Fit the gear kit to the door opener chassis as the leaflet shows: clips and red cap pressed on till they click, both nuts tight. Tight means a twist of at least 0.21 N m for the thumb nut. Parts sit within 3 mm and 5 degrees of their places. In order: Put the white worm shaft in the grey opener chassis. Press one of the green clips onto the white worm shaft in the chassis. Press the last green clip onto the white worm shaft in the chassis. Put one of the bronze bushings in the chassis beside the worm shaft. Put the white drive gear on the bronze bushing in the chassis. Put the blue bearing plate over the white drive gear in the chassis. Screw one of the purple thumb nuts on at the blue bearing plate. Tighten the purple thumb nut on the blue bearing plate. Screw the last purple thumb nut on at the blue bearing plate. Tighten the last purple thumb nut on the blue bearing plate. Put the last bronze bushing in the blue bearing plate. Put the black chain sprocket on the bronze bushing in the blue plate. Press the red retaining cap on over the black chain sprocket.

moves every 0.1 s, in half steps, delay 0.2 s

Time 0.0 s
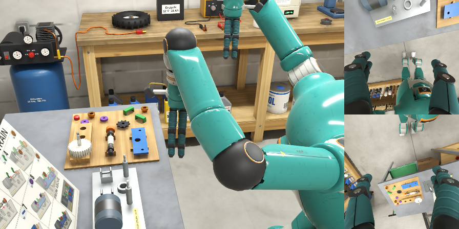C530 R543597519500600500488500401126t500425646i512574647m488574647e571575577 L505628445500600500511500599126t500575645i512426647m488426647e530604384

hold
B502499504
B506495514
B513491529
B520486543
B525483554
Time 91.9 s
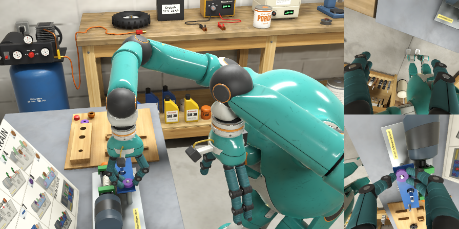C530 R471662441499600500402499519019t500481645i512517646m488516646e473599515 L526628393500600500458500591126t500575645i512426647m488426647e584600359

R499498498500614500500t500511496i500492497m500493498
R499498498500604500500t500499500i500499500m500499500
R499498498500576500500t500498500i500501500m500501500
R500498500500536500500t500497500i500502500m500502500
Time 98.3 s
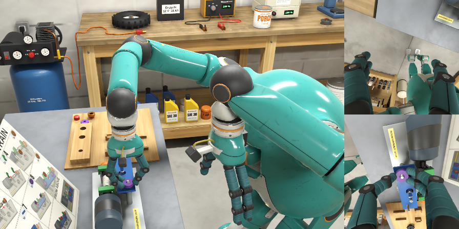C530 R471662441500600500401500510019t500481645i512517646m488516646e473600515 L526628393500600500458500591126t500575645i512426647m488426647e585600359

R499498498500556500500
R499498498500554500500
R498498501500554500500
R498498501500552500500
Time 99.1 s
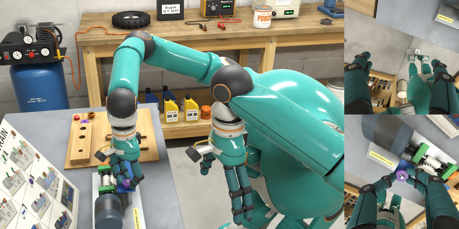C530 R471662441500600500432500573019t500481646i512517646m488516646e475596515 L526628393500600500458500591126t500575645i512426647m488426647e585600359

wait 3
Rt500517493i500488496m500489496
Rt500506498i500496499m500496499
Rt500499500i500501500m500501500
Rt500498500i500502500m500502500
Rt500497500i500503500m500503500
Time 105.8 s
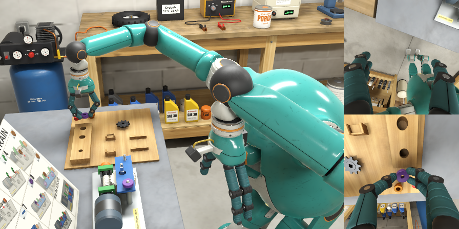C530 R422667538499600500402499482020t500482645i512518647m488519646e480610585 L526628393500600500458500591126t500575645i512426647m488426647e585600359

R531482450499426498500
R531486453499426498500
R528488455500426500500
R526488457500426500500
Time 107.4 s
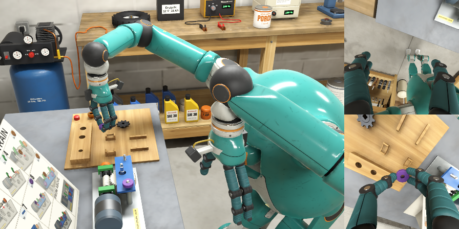C530 R446655499500600500573500432020t500482645i512518647m488519646e473605568 L526628393500600500458500591126t500575645i512426647m488426647e584600359

R529492454500424500500e490498467
R531492453500426500500
R532492451500428500500
R534494447500426500500
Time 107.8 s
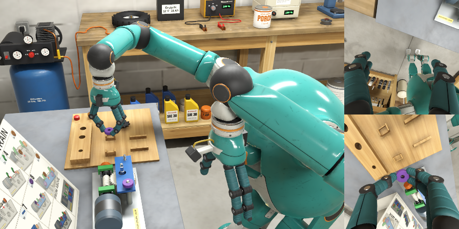C530 R452653488500600500599500488020t500482645i512518646m488519646e470604559 L526628393500600500458500591126t500575645i512426647m488426647e585600359

R537500442500426500500e491498450
R537506439499432498500
R537512442499440498500
R526522459500460500500
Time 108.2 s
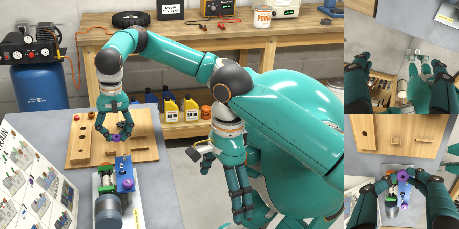C530 R460652476500600500591500541020t500482645i512518646m488519646e468604548 L525628393500600500458500591126t500575645i512426647m488426647e584600359

R515526477500482500500
R505516490
R500506497
hold
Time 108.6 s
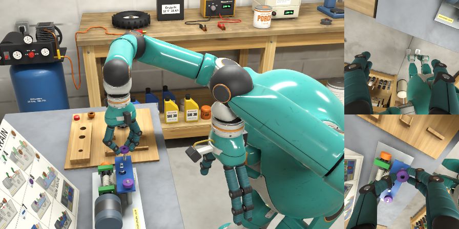C530 R465656469500600500578500562020t500482645i512518646m488519646e467606543 L526628393500600500458500591126t500575645i512426647m488426647e584600359

hold
hold
R498500504
R498502507
R497504505
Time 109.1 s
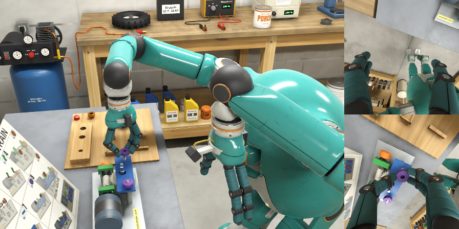C530 R465657468500600500578500562020t500482645i512518646m488519646e467607543 L526628393500600500458500591126t500575645i512426647m488426647e585600359

R498506501
R500508500
R500510500
R500510500
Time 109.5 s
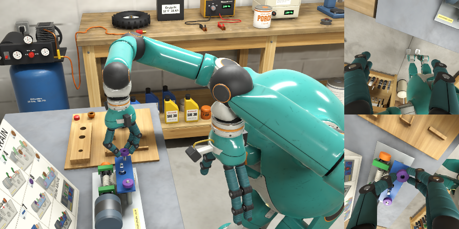C530 R464658469500600500578500562020t500482645i512518646m488519646e466607544 L526628393500600500458500591126t500575645i512426647m488426647e585600359

R500508500
R500508500
R500508500
R500508500
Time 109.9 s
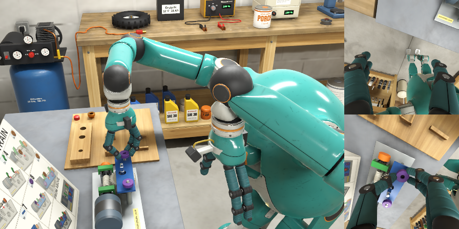C530 R464660469500600500578500562020t500482645i512518646m488519646e466608544 L526628393500600500458500591126t500575645i512426647m488426647e585600359

R500508500
hold
hold
R501504502500538500500t500519492i500485495m500486495
R501504502500578500500t500522490i500484494m500484494
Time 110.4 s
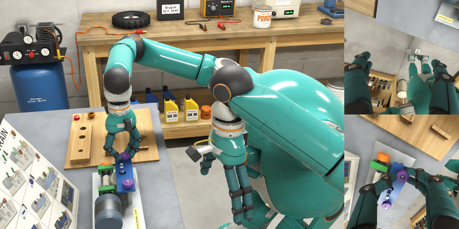C530 R464661469500600500578500562020t500482645i512517646m488519646e466609544 L526628393500600500458500591126t500575645i512426647m488426647e585600359

R501502502500602500500i500484494e504486499
R500502500500612500500
R502502499500618500500e506484500
R502502499500618500500i500484494
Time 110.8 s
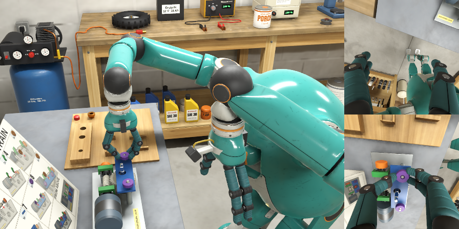C530 R464661469500600500600500509019t500482645i512517646m488518646e467607544 L525628393500600500458500591126t500575645i512426647m488426647e585600359

R502502499500618500500e507480499
R500502497500620500500
R500502497500618500500
R500502497500618500500e506486498
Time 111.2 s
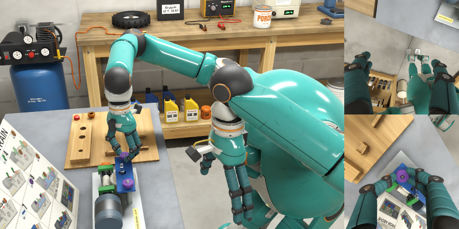C530 R465661470500600500571500429019t500482645i512517646m488518646e468603544 L526628394500600500458500591126t500575645i512426647m488426647e585600359

R500502497500620500500
R499502498500618500500e509480498
R497502497498618501500
R497502497498618501500e509480498
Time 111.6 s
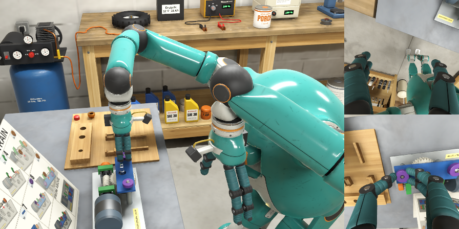C530 R465661470500600500491500400019t500482645i512517646m488518646e469599544 L526628393500600500458500591126t500575645i512426647m488426647e585600359

R496502498500618500500
R496502498500618500500e510480497
R496502498500618500500
R496502501500618500500e510480497
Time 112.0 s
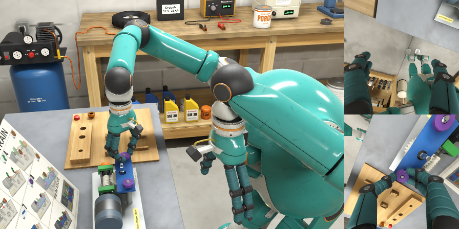C530 R465661469500600500425500434019t500482645i512517646m488518646e471596544 L526628393500600500458500591126t500575645i512426647m488426647e585600359

R496502501500618500500
R496502501500620500500e512478495
R497502503500618500500
R497502503500618500500t500517493i500488496m500489496e515476495
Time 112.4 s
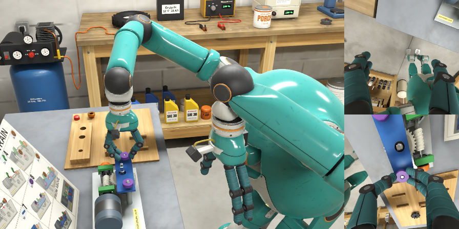C530 R465661469500600500401500516019t500482645i512517646m488518646e473592543 L526628393500600500458500591126t500575645i512426647m488426647e585600359

R498502504502608499500t500506498i500496499m500496499
R498502504502592499500t500499500i500501500m500501500
R500502503501556502500t500498500i500502500m500502500
R500502503501520502500t500498500i500504500m500504500
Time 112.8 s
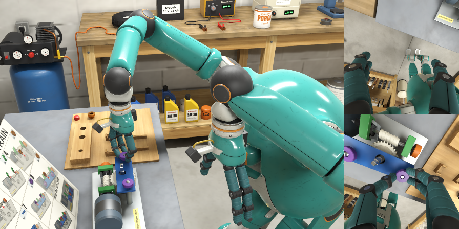C530 R465661469500600499446501584019t500481645i512517646m488518646e476587542 L526628393500600500458500591126t500575645i512426647m488426647e584600359

Rt500497499i500505500m500505500
Rt500494499i500508500m500506500
R500500500t500494499i500506500
R500498500500496500500t500497500
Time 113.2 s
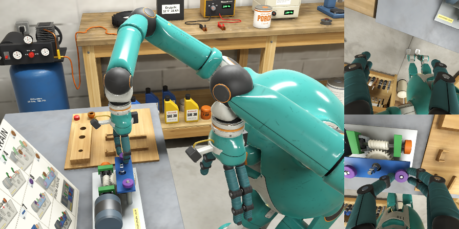C530 R465661469500600500469500595028t500476645i512521646m488522646e476586541 L526628393500600500458500591126t500575645i512426647m488426647e584600359

R502498499500466500500
R500500500500428500500e493510504
R500500500500400500500
R500500500500386500500
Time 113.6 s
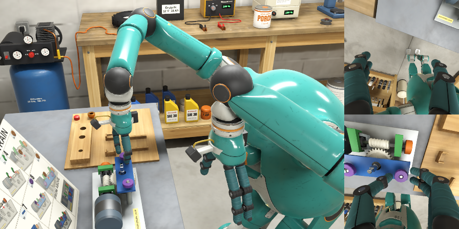C530 R465661469500600500453500588037t500472645i512526646m488525646e476588542 L526628393500600500458500591126t500575645i512426647m488426647e585600359

R500502500499380498500e488522505
R498500501500380500500
R500498500500380500500
R500498500500380500500e490518501
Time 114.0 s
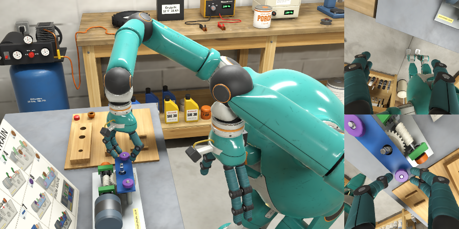C530 R465661469500600500406500534037t500473645i512526646m488526646e473591543 L525628393500600500458500591126t500575645i512426647m488426647e585600359

R499500498500380500500
R499500498500380500500
R500502500500380500500e492518499
R500500500500380500500
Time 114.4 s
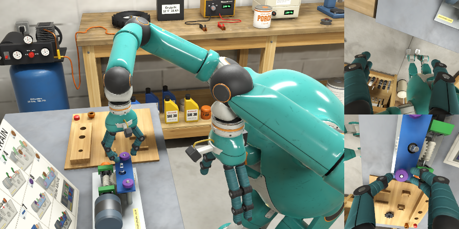C530 R465661469500600500415500448037t500473645i512526646m488526646e471595544 L526628393500600500458500591126t500575645i512426647m488426647e585600359

R500498500500378500500
R500500500500378500500e493516498
R500500500500380500500
R500500500500378500500
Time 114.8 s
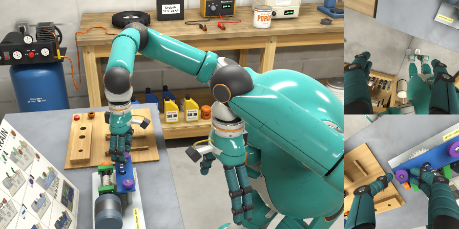C530 R465661469500600500498500400037t500473645i512526646m488526646e469601544 L526628393500600500458500591126t500575645i512426647m488426647e585600359

R500500500500378500500e493516495
R500500500500380500500
R502500499500380500500
R500502500500380500500e494516500
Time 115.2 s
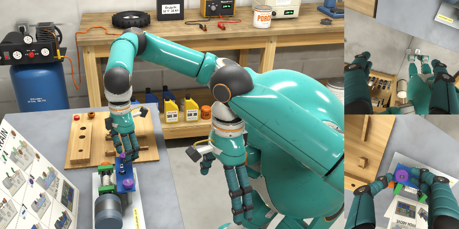C530 R465661469500600500577500437037t500473645i512526646m488526646e467604544 L525628393500600500458500591126t500575645i512426647m488426647e585600359

R500500500500380500500
R500498500498380501500e496512498
R499500498500380500500
R500500500500382500500t500502500i500497500m500498500e496512495
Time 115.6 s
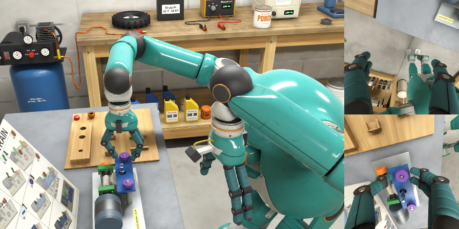C530 R465661469500600500600500509037t500473645i512526646m488526646e466607544 L526628393500600500458500591126t500575645i512426647m488426647e584600359

R500502500500390500500t500504500i500496500m500496500
R500498500498402501500i500496500
R500500500500440500500t500504500i500496500m500496500
R500500500500476500500t500504500i500496500m500496500
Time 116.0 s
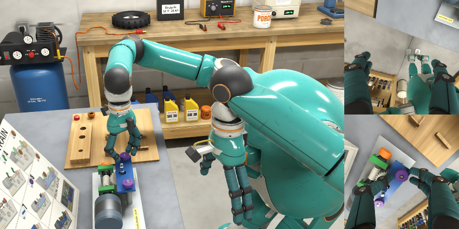C530 R465661469500600500558500582033t500474645i512524646m488524646e465610544 L526628393500600500458500591126t500575645i512426647m488426647e585600359

Rt500504500i500496500
Rt500504500i500496500m500496500
R500500500500506500500t500499500i500496500m500501500
R500500500500536500500i500495500e503490500
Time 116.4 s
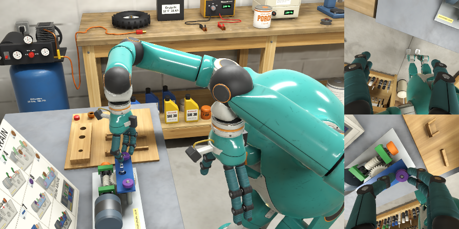C530 R465661469500600500533500594024t500479645i512520646m488520646e465612543 L526628393500600500458500591126t500575645i512426647m488426647e585600359

R500500500500572500500t500507498i500496499m500495499
R500500500500598500500t500515495i500491496m500490497
R502500499500614500500t500518493i500488495m500487496e506482500
R502500499500620500500t500518492i500486494m500487495
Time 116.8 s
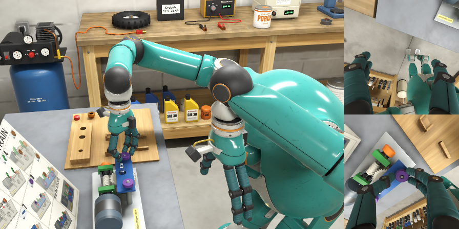C530 R464661469500600500557500582023t500479645i512517647m488520646e465610544 L525628393500600500458500591126t500575645i512426647m488426647e585600359

R502498499500622500500t500519492i500485494m500485495
R502498499500620500500t500519492e506482498
R502498496500620500500
R502498496500622500500e507480499
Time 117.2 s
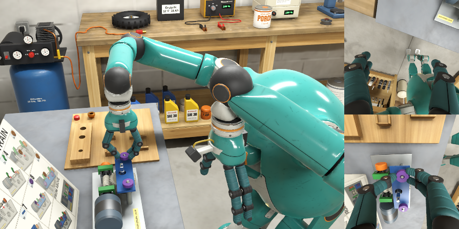C530 R465661470500600500600500499019t500481645i512516646m488518646e467606544 L525628393500600500458500591126t500575645i512426647m488426647e585600359

R500498497500620500500
R500498497498620501500
R499500496498620501500e507482499
R497500497500622500500
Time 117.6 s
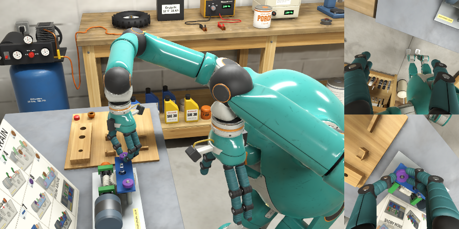C530 R465661470500600501570500429019t500481645i512516646m488517646e468603544 L526628394500600500458500591126t500575645i512426647m488426647e584600359

R497498497500622500500e507482496
R496500495500622500500
R496500495498620501500e509480498
R496500498498622501500
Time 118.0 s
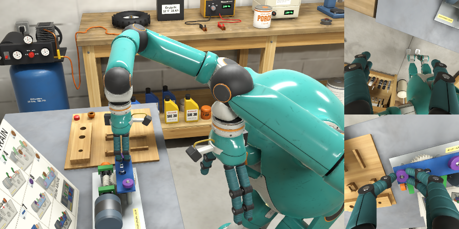C530 R465661469500600501478501403019t500481645i512516646m488517646e469599543 L526628393500600500458500591126t500575645i512426647m488426647e585600359

R496500498500622500500e511476498
R496500498500620500500
R496500501501620502500
R496500501500620500500e511478498
